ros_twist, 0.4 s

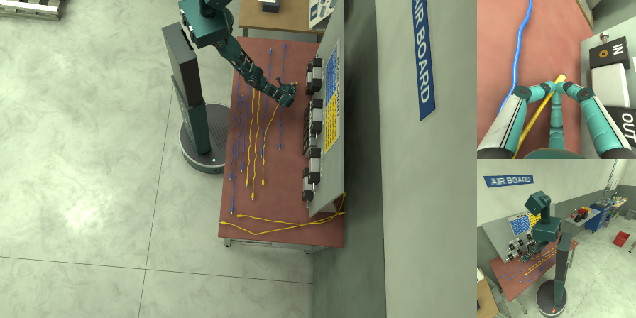R 507 -140 17, 77 34 -54, 60 -68 42, 2, tips 0 -11 153, 6 3 153, -9 5 154. Base. Camera -346 -1001 2122, 15 26 -95, 90 -43 3

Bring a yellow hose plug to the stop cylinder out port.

twist: {linear: {x: 0.000, y: 0.000, z: 0.024}, angular: {x: -0.02, y: 0.00, z: 0.00}}
gripper: {position: 0.000}
thumb: {thumb_x: 0.000, thumb_y: 0.000, thumb_z: 0.000}
index: {index_x: 0.000, index_y: 0.000, index_z: 0.000}
middle: {middle_x: 0.000, middle_y: 0.000, middle_z: 0.000}
cmd_vel: {linear: {x: 0.000, y: 0.000}, angular: {z: 0.000}}
